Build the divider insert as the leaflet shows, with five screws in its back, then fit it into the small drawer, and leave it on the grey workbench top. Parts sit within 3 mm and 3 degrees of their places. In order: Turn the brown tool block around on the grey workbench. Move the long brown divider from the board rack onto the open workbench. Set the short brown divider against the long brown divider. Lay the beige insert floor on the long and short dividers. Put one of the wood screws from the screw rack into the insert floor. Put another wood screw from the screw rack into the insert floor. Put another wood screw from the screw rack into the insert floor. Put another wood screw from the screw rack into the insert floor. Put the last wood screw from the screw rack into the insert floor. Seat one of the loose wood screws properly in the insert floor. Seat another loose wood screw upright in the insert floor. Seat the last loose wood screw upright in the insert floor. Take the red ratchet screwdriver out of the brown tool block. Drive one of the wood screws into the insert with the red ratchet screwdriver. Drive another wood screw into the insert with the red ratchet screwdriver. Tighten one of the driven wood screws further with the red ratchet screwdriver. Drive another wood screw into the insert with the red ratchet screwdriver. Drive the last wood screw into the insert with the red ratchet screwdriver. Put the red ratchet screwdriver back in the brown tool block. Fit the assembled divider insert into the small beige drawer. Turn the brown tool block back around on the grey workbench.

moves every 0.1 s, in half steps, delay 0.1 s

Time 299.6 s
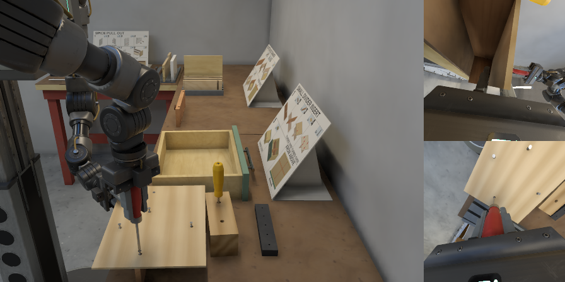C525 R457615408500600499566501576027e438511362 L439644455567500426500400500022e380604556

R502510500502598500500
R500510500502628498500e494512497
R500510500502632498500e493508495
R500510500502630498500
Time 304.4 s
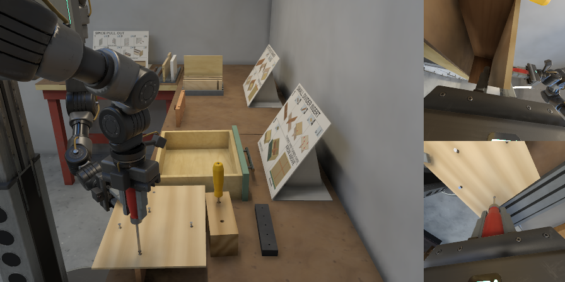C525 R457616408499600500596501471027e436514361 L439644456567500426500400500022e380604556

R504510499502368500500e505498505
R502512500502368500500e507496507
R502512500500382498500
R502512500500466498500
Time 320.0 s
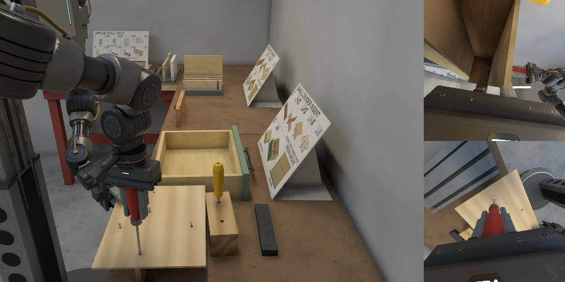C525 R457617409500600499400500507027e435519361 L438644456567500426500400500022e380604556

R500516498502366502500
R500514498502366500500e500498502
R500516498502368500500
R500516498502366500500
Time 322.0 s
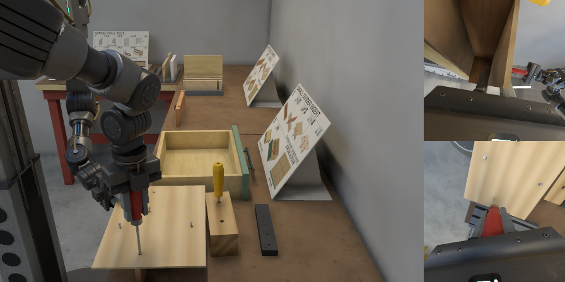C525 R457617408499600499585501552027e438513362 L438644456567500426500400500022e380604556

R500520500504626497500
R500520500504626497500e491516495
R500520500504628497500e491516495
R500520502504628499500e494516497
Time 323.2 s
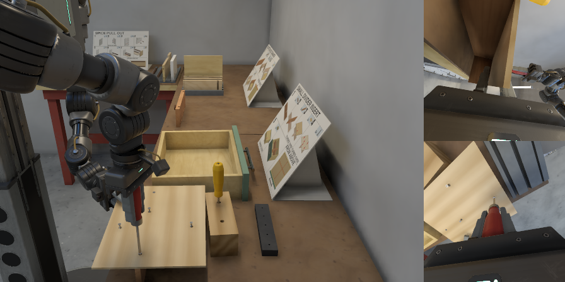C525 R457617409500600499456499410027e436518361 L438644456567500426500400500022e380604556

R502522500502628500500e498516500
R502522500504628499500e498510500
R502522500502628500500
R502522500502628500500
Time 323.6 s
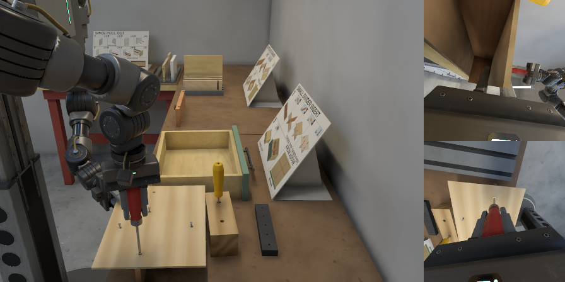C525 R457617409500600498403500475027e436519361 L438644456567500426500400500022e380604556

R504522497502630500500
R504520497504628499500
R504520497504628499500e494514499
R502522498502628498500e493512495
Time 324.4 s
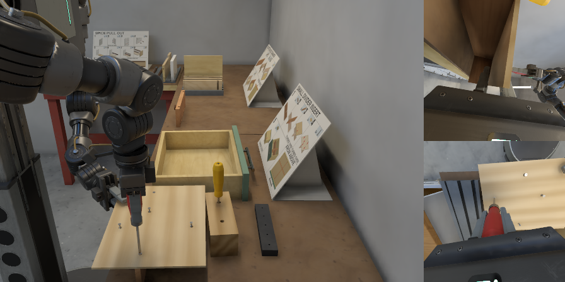C525 R457617409499600499490501600027e435521361 L438644456567500426500400500022e380604556

hold
R500522498504504499500
hold
hold
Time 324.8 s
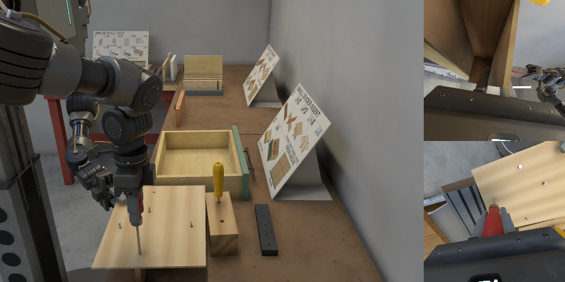C525 R457617408499600499505501600027e434522360 L438644456567500426500400500022e380604556

R500518500502454500500
R500516500502404500500
R500516500502374500500
R500514500502374502500e505498503
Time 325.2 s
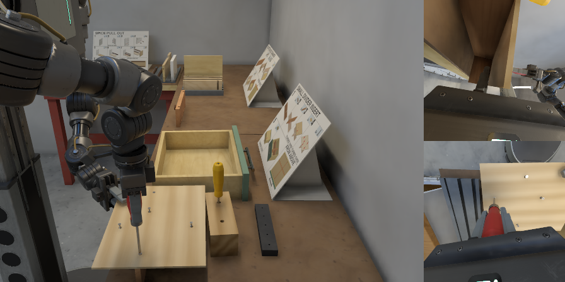C525 R457617409499600499466501594027e434522360 L439644456567500426500400500022e380604556

R498514502502372500500e505496503
R498516502500372500500e505502503
R498514502500370500500e502504502
R498514500502370502500e502498502
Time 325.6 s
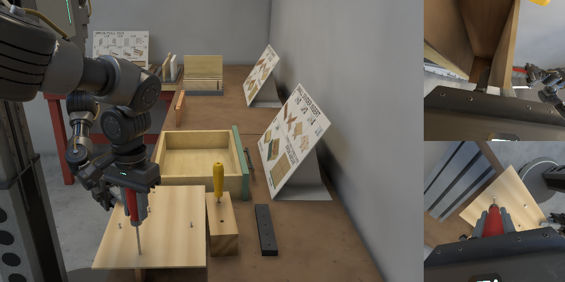C525 R457617409500600498403501525027e435520361 L439644456567500426500400500022e380604556

R500514498502370502500
R498514498502370502500
R500514500502372500500
R500514500502372500500
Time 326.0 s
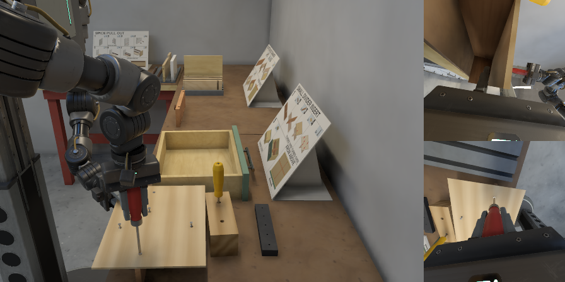C525 R457617409500600499413500451027e436519361 L439644456567500426500400500022e380604556

R500514498502372502500e500498500
R502514498502370502500e500498500
R502514498502370500500e498498498
R500514500502372500500e500502502
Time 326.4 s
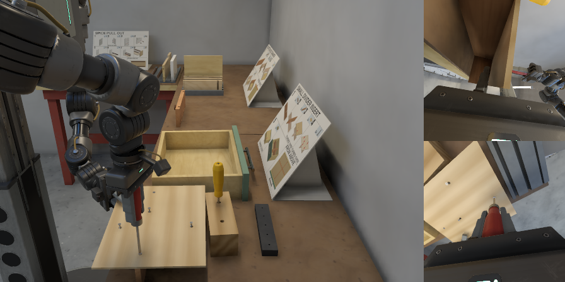C525 R457617408500600499481499402027e436518361 L439644456567500426500400500022e380604556

R502516500502372500500e500502500
R502518500502370500500e503502504
R504520499502370500500
R504520499502386500500
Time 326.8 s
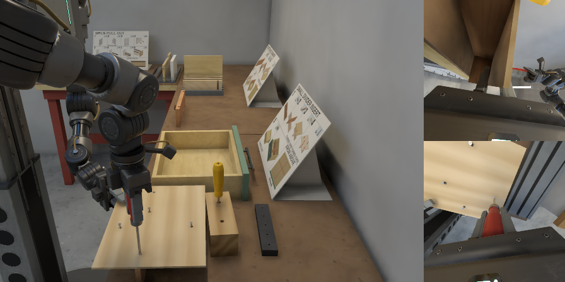C525 R457617408501600499562499422027e436516361 L438644456567500426500400500022e380604556

R504520499502464502500
R502520500504554499500
R500520500504608497500
R500520500504620497500e494516499
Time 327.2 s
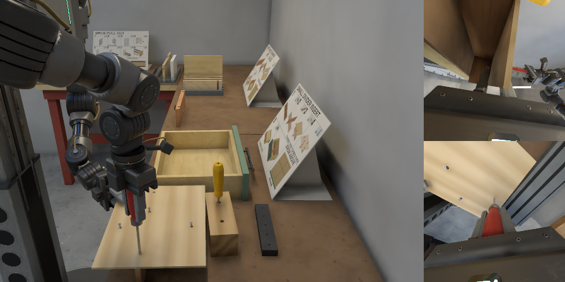C525 R457617408500600499568499426027e436516361 L438644456567500426500400500022e380604556

R502520502502622500500e500512500
R502520502502626500500e500512500
R502520502502624500500
R502520500502624498500
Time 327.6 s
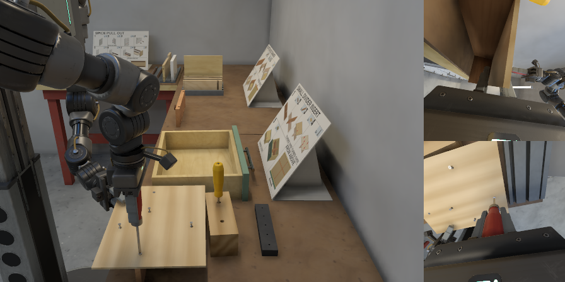C525 R457617409500600498491498400027e436517361 L438644456567500426500400500022e380604556

R502520500502626498500
R502520500504626497500
R502520500504626499500e496514501
R502520500502618500500
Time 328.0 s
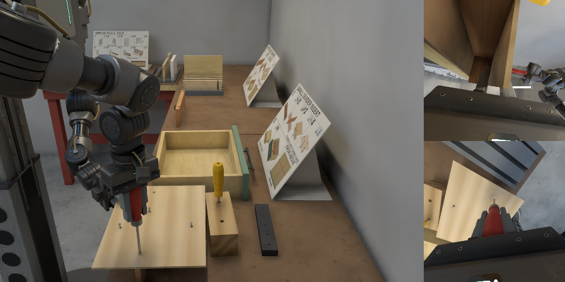C525 R457617409501600498420500440027e436519361 L438644456567500426500400500022e380604556

R502520500502578500500
R500520498502534500500
hold
hold
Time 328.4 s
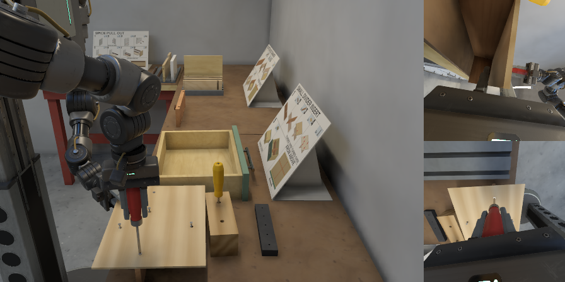C525 R457618409500600498402500480027e436520361 L438644456567500426500400500022e380604556

R500518498502502502500
hold
hold
L502502498500500500478
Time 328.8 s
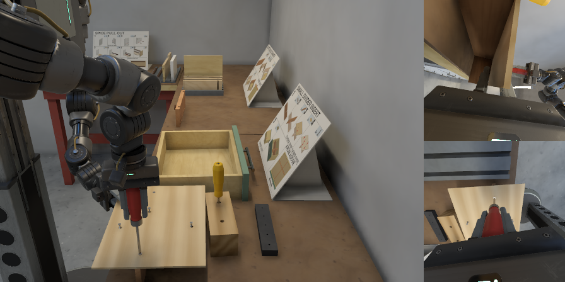C525 R457618409500600498402500481027e435520361 L439644456567500426500400500022e380604556

hold
hold
hold
hold
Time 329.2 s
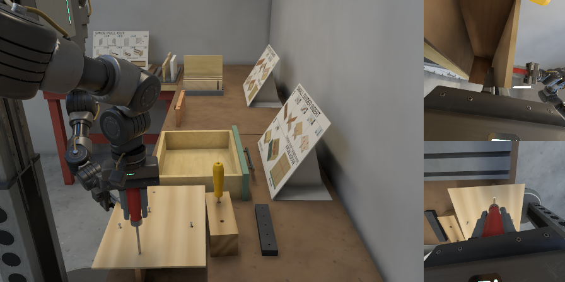C525 R457618409500600498402500481027e435520361 L438644456567500426500400500005e380604556

hold
R500518498502528500500
R500518498502574500500
R502518498504586499500
R502518498502556502500
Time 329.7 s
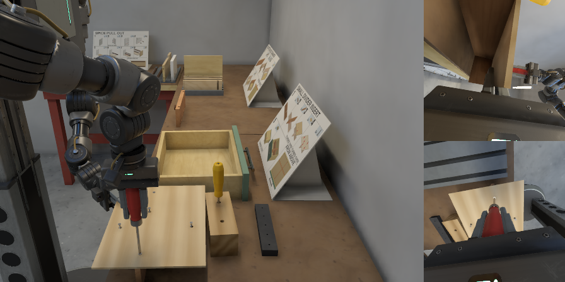C525 R457618409501600498400501501027e435520361 L438644456567500426500400500005e380604556

hold
hold
R500518498502502500500
hold
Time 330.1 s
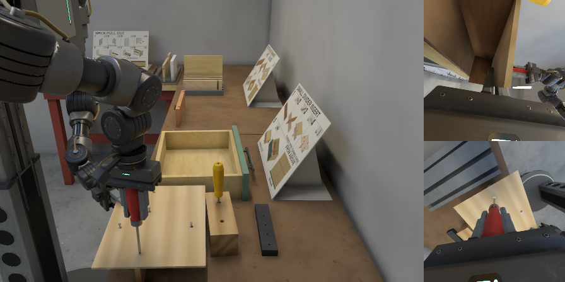C525 R457618409500600498403500524027e435521361 L438644456567500426500400500005e380604556

hold
R500518500502550500500e500508502
R502518500502590500500e498508498
R502518500502578500500e498512500
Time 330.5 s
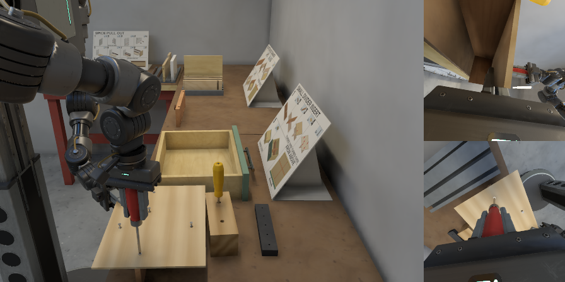C525 R457618409500600499406501533027e435521361 L438644456567500426500400500005e380604556

R502518498504538501500e496508499
Re496506499
hold
hold
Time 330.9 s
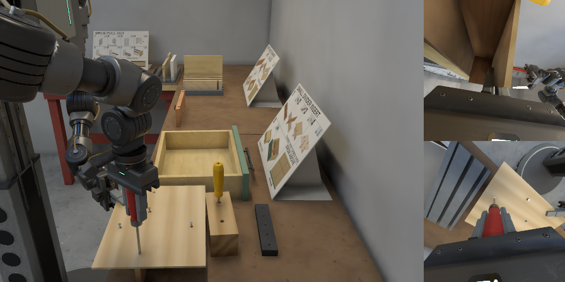C525 R457618409500600499422500563027e435520361 L438644456567500426500400500005e380604556

R500518500502548500500
R500518500502590500500
R500518498502578500500
R500518498504538499500
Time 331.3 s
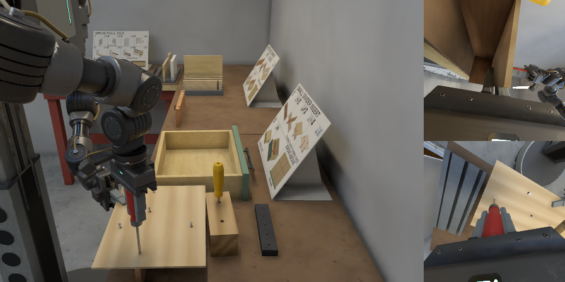C525 R457618409500600498442501581027e435521361 L438644456567500426500400500005e380604556

hold
R500518500
hold
R500518500502528500500
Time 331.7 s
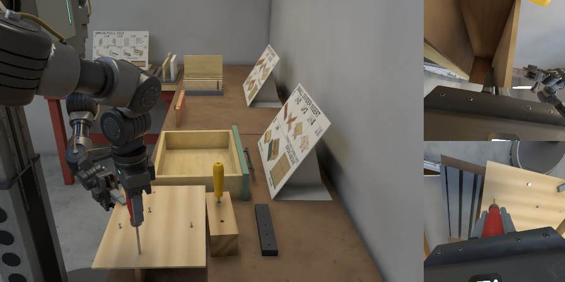C525 R457618409500600499456501590027e434522360 L438644456567500426500400500005e380604556

R502518498502574500500
R502518498502586500500
R502518498504554499500
hold
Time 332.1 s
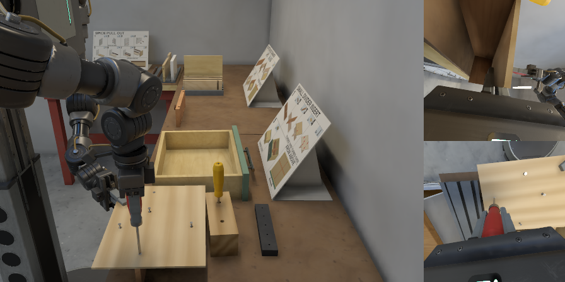C525 R457618409500600499490501599027e434523360 L438644456567500426500400500005e380604556

hold
R500518500502502500500
hold
hold
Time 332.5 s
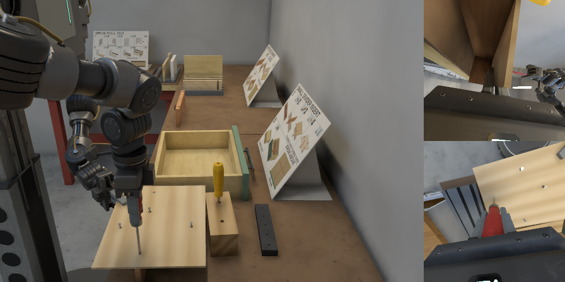C525 R457618408500600499498501600027e433523360 L438644456567500426500400500005e380604556

R500514500502458500500e503502504
R500512500502416500500e502498502
R500512500502390502500e504494501
R500512500502388502500
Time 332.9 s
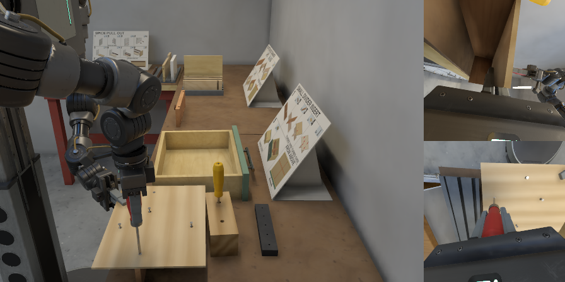C525 R457618409500600499464501593027e434522360 L438644456567500426500400500005e380604556

R498512500502386500500
R498512500500386500500
R498514500500384500500
R500516498500384502500e505502503
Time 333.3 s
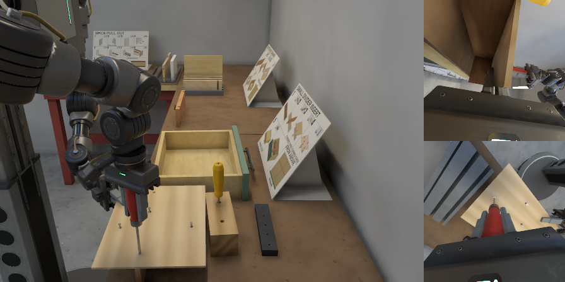C525 R457618409500600499410500543027e434521360 L438644456567500426500400500005e380604556

R500518498502386502500e502500502
R499516496502400502500e500500500
R500516498502472500500e500504502
R502516498500552500500
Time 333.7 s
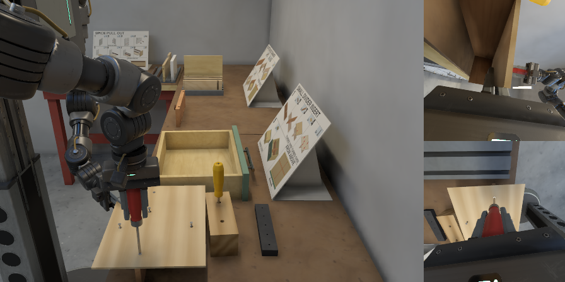C525 R457618409500600499403499475027e435520361 L438644456567500426500400500005e380604556

R502516498500600500500
R502516498500606500500
R500516498502572498500
R500516498502534500500
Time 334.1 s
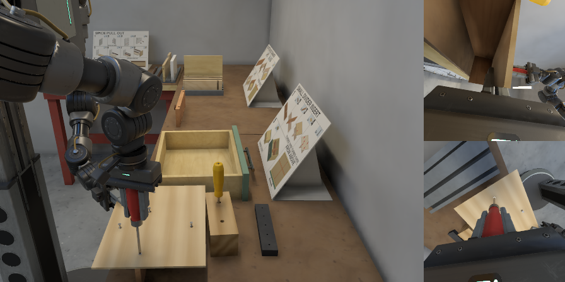C525 R457618409499600499406500534027e435521361 L438644456567500426500400500005e380604556

R500516498502510500500
hold
hold
R502516498502550500500
